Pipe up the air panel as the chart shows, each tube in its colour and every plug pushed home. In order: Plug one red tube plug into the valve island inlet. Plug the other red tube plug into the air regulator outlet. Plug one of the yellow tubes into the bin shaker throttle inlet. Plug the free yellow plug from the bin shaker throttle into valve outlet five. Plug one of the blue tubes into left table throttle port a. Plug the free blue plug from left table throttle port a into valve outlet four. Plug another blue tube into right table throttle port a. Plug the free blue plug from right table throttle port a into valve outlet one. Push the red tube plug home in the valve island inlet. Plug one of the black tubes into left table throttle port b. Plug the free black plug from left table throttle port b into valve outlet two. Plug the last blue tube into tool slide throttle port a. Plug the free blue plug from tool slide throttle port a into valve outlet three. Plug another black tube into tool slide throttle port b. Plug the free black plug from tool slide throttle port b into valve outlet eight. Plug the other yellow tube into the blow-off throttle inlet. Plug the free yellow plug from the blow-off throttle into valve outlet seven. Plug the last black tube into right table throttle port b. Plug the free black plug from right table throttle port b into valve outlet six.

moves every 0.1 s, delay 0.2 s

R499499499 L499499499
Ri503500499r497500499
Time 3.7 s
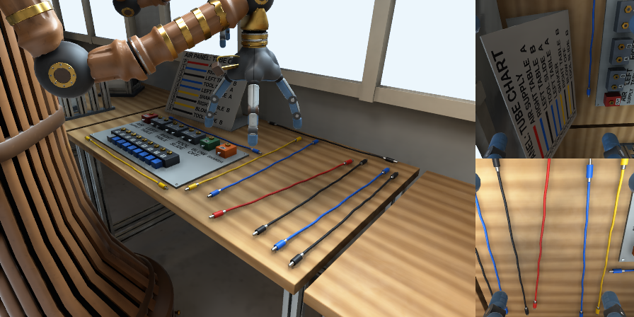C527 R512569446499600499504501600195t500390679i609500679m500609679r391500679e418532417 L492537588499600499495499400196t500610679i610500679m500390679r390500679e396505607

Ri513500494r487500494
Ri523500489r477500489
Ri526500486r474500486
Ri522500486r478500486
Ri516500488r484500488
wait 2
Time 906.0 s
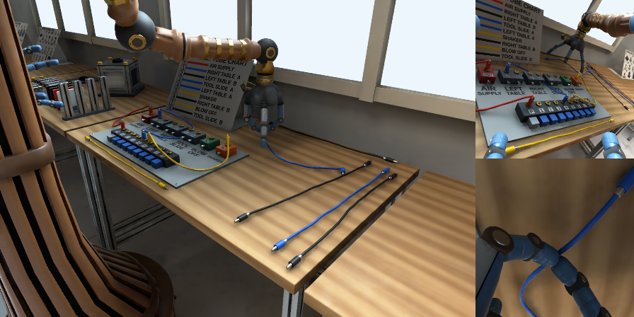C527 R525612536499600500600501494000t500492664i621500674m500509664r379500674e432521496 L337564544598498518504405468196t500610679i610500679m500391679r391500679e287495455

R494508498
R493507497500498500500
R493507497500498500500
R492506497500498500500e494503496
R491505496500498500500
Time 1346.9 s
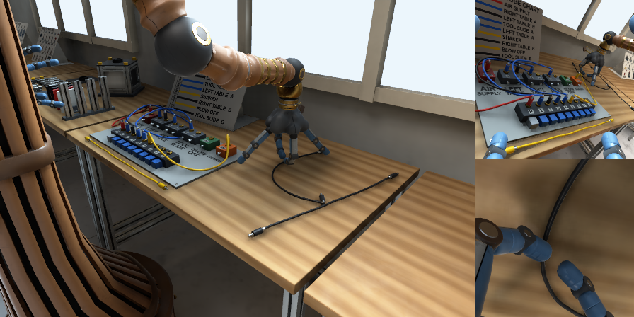C527 R540620494500600500523500403016t500482663i645500659m500518663r354500657e477521416 L337564543598498518504405468196t500610679i610500679m500391679r391500679e287495455

hold
hold
hold
hold
hold
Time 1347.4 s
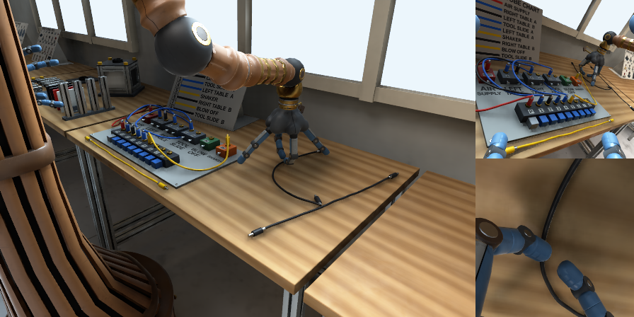C527 R540620494500600500524500403016t500482663i645500659m500518663r354500657e477521416 L337564543598498518504405468196t500610679i610500679m500391679r391500679e287495455

R500496500
R500493500
R500489499
R499486498
R500484497500501500500
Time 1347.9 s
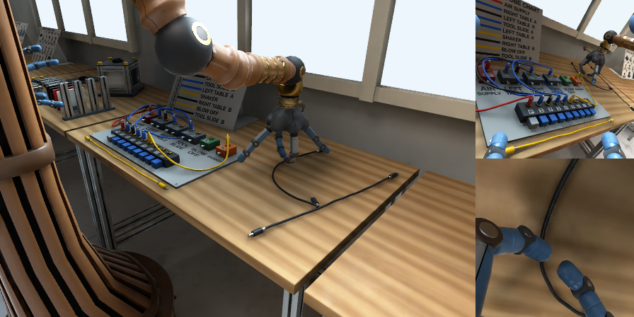C527 R541618494500600501524501403016t500482663i645500659m500518663r354500657e477521416 L337564543598498518504405468196t500610679i610500679m500391679r391500679e287495455

R501484496500502500500
R501482492500503500500
R503481487500504500500e498497487
R505479482500505500500
R506479479500505500500
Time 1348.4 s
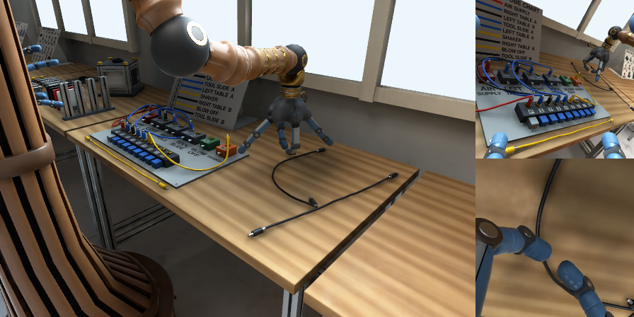C527 R541609491501600501520501402017t500482663i645500659m500518663r354500657e476521412 L337564543598498518504405468196t500610679i610500679m500391679r391500679e287495455

R505482481500504500500
R503487486
R501492493499501501500
hold
hold
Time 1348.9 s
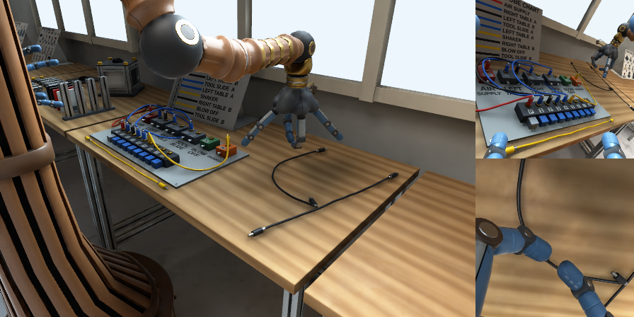C527 R544600481501600501514501401017t500482663i645500659m500518663r354500657e473520405 L337564543598498518504405468196t500610679i610500679m500391679r391500679e287495455

hold
hold
hold
hold
R499500493500504500500
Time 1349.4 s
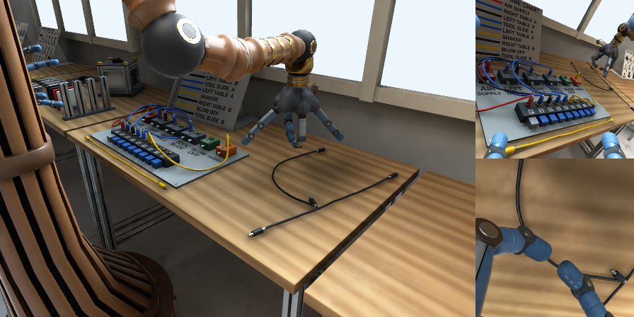C527 R544600481500600501513501401017t500482663i645500659m500518663r354500657e474519405 L337564543598498518504405468196t500610679i610500679m500391679r391500679e287495455

R498501485500508500500
R497502478500511500500
R497503473500513500500e482505489
R497505472500515500500
R497506473500515500500
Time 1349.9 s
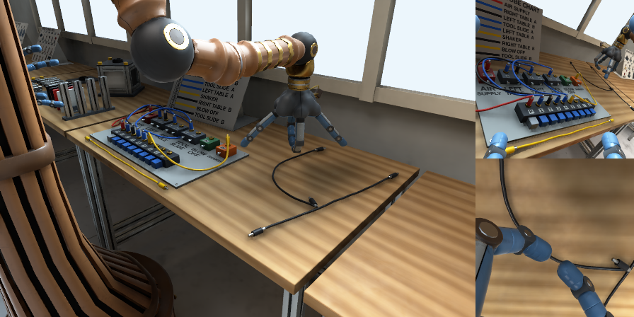C527 R544601474500600501500501400017t500482663i645500659m500518663r354500657e470521403 L337564543598498518504405468196t500610679i610500679m500391679r391500679e287495455

R497505475499515500500
R498505476499515500500
R498506479499515500500
R498506481499515500500e487504499
R498507483500515500500
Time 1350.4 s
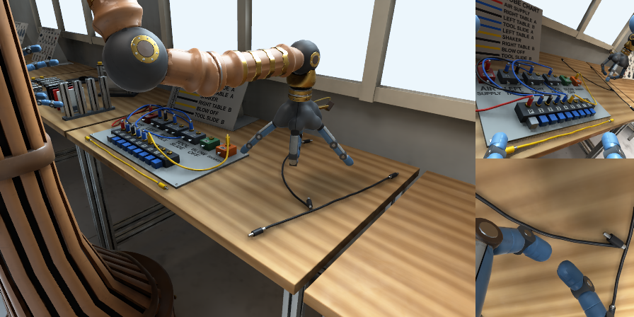C527 R543604459501600501472501404017t500482663i645500659m500518663r354500657e458524400 L337564543598498518504405468196t500610679i610500679m500391679r391500679e287495455

R498507485500514500500
R498508487499511500500
R499509487499508500500
R499509488500507500500
R500509489500506500500
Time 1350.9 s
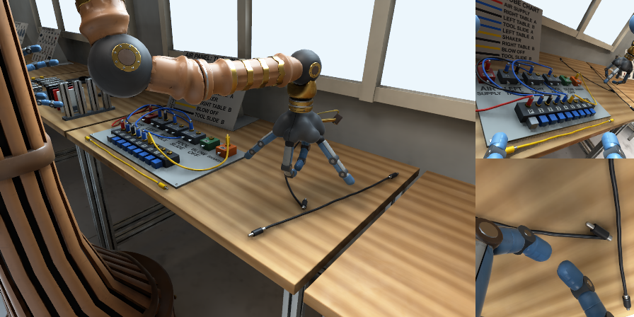C527 R542608451501600501449501414017t500482663i645500659m500518663r354500657e451527401 L337564543598498518504405468196t500610679i610500679m500391679r391500679e287495455

R500511490499506500500
R500512491499506500500
R500512493500506500500e498501501
R500511494500506499500
R501509496500505499500
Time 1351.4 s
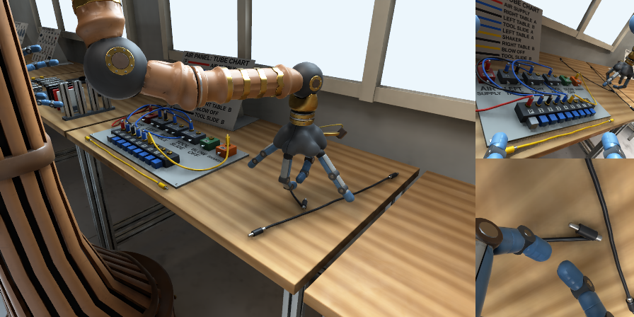C527 R542615445500600500439501421017t500482663i645500659m500518663r354500657e449528402 L337564543598498518504405468196t500610679i610500679m500391679r391500679e287495455

R500506499500503500500
R500503500
hold
hold
hold
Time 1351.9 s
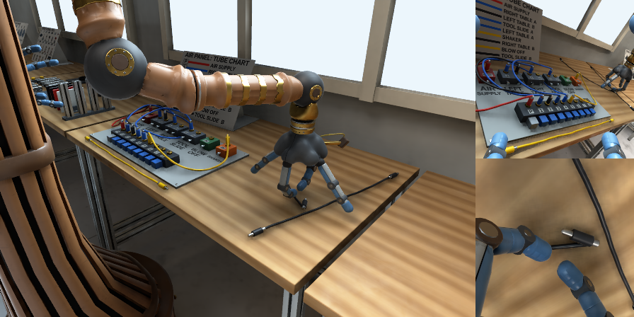C527 R543618443501600501434501425017t500482663i645500659m500518663r354500657e448529403 L337564543598498518504405468196t500610679i610500679m500391679r391500679e287495455

R499499500500496500500t500501499m500498499
R499499500500492500500t500503498i499500501m500495497r504500504
R499499501500487500500t500501499i501500499m500499499r500500501
R499499501500484500500t500502499i499500500m500497498r503500503
R499500501500483500500t500502499i496500504m500497498r505500504e508492487
R500500502500482500500i493500506r508500507
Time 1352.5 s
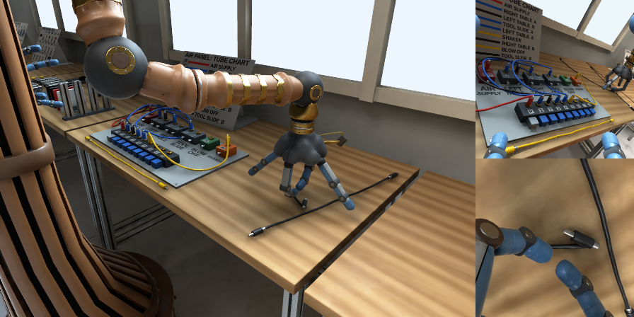C527 R542618443501600501443501418012t500484662i644500659m500515661r355500659e449528401 L337564543598498518504405468196t500610679i610500679m500391679r391500679e287495455

R500499502500482500500t500500502i505500495m500502502r497500497
R500499502500483500500t500499501i506500495m500501501r494500494
R500499501500483500500t500499502i505500496m500503503r494500494
R499499502500482500500i505500496r496500496
R499499502501482500500e509491488
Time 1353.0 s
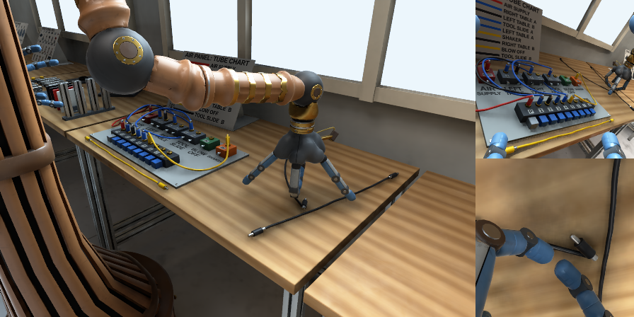C527 R542618444500600500474500404010t500485662i641500662m500514661r358500661e454524395 L337564543598498518504405468196t500610679i610500679m500391679r391500679e287495455

R500499501501483500500i502500498r498500499
R500500501500483500500
R499500502500482500500i502500498
R499500502500482500500i503500497
R500499501500483500500e511490490
